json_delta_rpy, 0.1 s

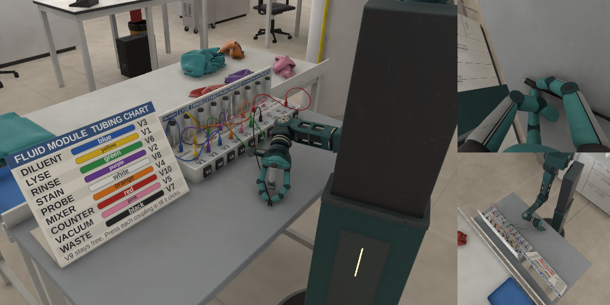R -46 283 897, -64 -9 -76, 75 12 -65, 22, tips 0 30 107, 12 7 151, -12 7 151. Base. Camera -898 16 1625, 76 36 -54, 43 -90 0

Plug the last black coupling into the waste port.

{"arm": {"grip": 0.26, "index": {"index_x": 2.7, "index_y": 1.8, "index_z": 1.2}, "middle": {"middle_x": -2.9, "middle_y": 1.0, "middle_z": 1.2}}}
